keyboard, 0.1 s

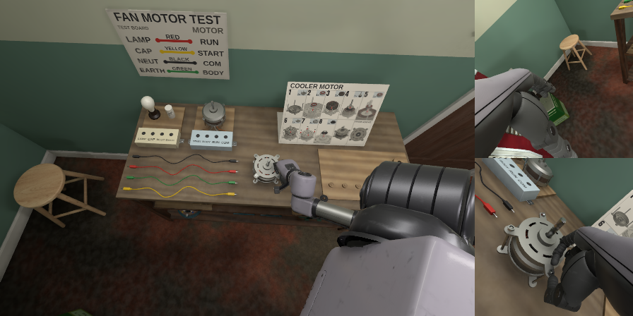R 182 878 323, 1 100 0, -22 1 98, 7, tips 15 31 108, 22 62 109, 5 44 72, -11 41 64, -27 38 58. L -314 755 -351, 0 100 0, 91 0 -42, 96, tips 15 12 123, 26 -105 124, 5 -106 125, -16 -106 122, -40 -102 103. Base. Head -57 65. Camera 953, 0 91 42, 100 0 0

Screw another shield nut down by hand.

R> a1 q9 middle 0 0 1 ring 0 -1 1
